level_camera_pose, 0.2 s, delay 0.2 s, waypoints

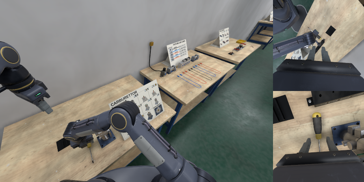R -318 714 257, -5 99 9, 87 0 49, 54. L -363 344 256, 0 100 0, -92 0 39, 21. Base. Camera 772, 0 69 73, 100 0 0
R421678314495599509587500549054 L409586314500600500408500539021 B500500500

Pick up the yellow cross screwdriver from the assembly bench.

R420687315495599509587500549054
